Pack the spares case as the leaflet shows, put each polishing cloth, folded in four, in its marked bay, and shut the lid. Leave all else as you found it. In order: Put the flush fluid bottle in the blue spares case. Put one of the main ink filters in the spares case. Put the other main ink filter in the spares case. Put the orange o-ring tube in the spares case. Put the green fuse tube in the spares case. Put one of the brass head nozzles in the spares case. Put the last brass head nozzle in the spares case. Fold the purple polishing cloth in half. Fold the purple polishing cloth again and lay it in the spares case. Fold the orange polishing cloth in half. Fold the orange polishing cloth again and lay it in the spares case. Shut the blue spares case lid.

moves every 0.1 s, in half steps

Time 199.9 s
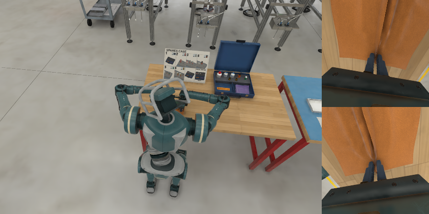C552 R540818492498600500521501598009e609750460 L497814502500600502478502402009e421750489

hold
R500506500500500500504 L497504501500500500503
hold
R500506500500500500497 L498504499500500500497
hold
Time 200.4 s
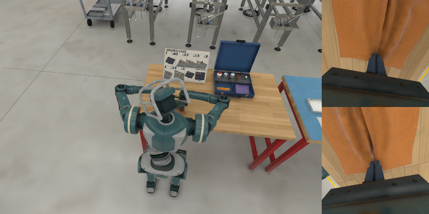C552 R540818492498600500521501598003e608750460 L497814502500600502478502402003e421750489

hold
hold
hold
R503506499500500500504 L499504502500500500504
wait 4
R500496500 L500494500
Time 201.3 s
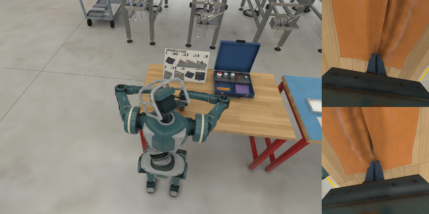C552 R540818492498600500521500598003e609750460 L497814502500600502478502402003e421750489

R500486500 L500484500
R502474501e501480503 L497472501e499478502
R503466499 L497464501
R503460499 L500458500
R501458498 L500456500497500501500
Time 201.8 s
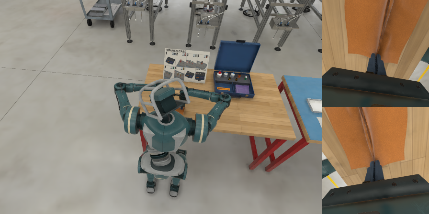C552 R540810492498600500521500598003e609746460 L497805502500600502478502402003e420745489

R500458500 L498458499
R500460500 L499458497
R501458498 L498458495
R500458494499500497500 L498460493500498500500
R498460493499498497500 L498460489500496500500
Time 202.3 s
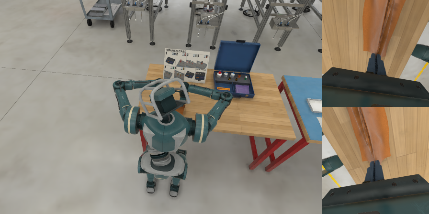C552 R540799491499600500521501598003e610740460 L496794501500600501479501402003e420740489

R499462491500496500500 L495462483500496500500
R500466489500496500500 L496466482499496502500
R500470489500496500500 L498470482499496502500
R497474490498496499500 L497476484500496500500
R498476493500496500500 L496478486500496500500
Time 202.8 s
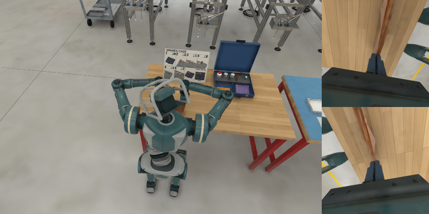C552 R540790488499600499517501598003e610737459 L496786497500600501483501402003e419736489

R498482493500496500500 L498484489
R500486494e501486498 L499488491
L499492496500498500500
hold
hold
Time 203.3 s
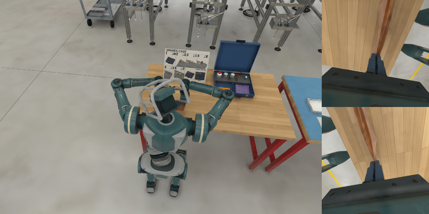C552 R540788487499600499516501599003e610734459 L495784495500600501484501401003e418735488

hold
hold
hold
hold
hold
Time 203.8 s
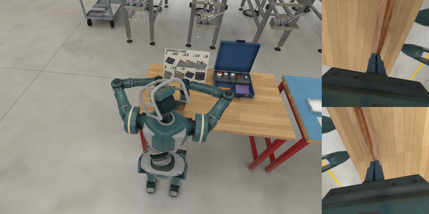C552 R540788487499600499516501599003e610734459 L495784495500600501484501401003e418735488

hold
hold
hold
hold
hold
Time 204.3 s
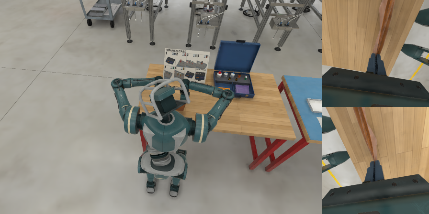C552 R540788487499600499516501599003e610734459 L495784495500600501484501401003e418735488

hold
hold
hold
hold
hold
hold
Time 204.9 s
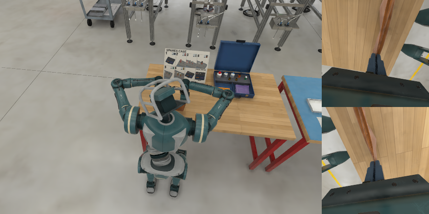C552 R540788487499600499516501599003e610734459 L495784495500600501484501401003e418735488

hold
hold
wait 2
R502508507 L501510504
R502518511 L502520511
R502528518 L502528518
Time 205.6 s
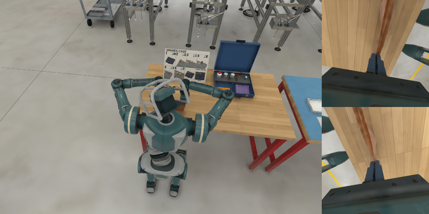C552 R540790489499600499516501599003e610735459 L496786496500600501484501401003e419736488

R503530520 L503532520
R505530523496500501500 L503532522496500501500e509510503
R504530525491500501500 L504530525491500501500
R506528525489500500500 L503528529489500502500
R506526525489500500500 L505528527489500502500
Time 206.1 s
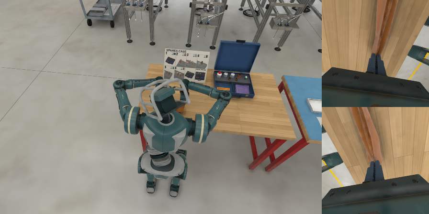C552 R541797494498600495516506599003e608740461 L496793502499600497484497401003e421739490

R505526527489500502500 L505526527490500503500
R505528527489500502500 L503526527491500501500
R505528527490500503500 L503526527489500500500
R505526527491500501500e481508512 L503526527489500502500
R505526527489500500500 L503528527489500502500
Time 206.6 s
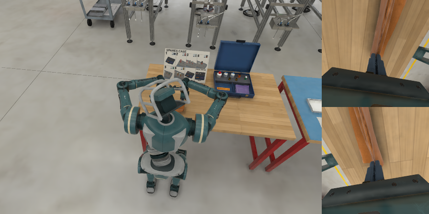C552 R542805502496599484516517597003e603744464 L498801510497599485484485402003e427744491

R504526525489500500500 L503528527490500503500
R504528525489500500500 L503528527491500501500
R505526527491500501500 L505524527491500501500
R504524529490500503500 L505522527489500502500
R506522530490500503500 L506522530490500503500
